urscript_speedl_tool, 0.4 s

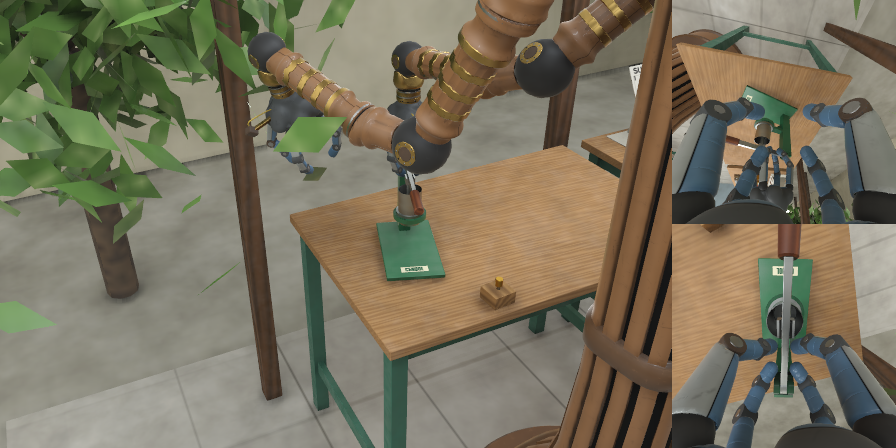R 152 838 1583, 1 100 -5, -76 3 65, 33, tips 0 -27 179, 26 0 179, 0 26 179, -27 0 179. L -88 736 1474, 27 95 18, -95 23 21, 80, tips 0 50 179, 50 -1 179, 0 -50 179, -50 0 179. Base. Camera 1854, -2 54 84, 100 4 0

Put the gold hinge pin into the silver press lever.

speedl(in_tool([0.000, -0.001, -0.071, 0.00, 0.00, 0.00]), a=5) # right
rq_move(212) # right
set_thumb([0.000, 0.000, 0.000]) # right
set_index([0.000, 0.000, 0.000]) # right
set_middle([0.000, 0.000, 0.000]) # right
set_ring([0.000, 0.000, 0.000]) # right
speedl(in_tool([0.000, 0.000, 0.000, 0.00, 0.00, 0.00]), a=5) # left
rq_move(150) # left
set_thumb([0.000, 0.000, 0.000]) # left
set_index([0.000, 0.000, 0.000]) # left
set_middle([0.000, 0.000, 0.000]) # left
set_ring([0.000, 0.000, 0.000]) # left
set_base([0.000, 0.000, 0.000])
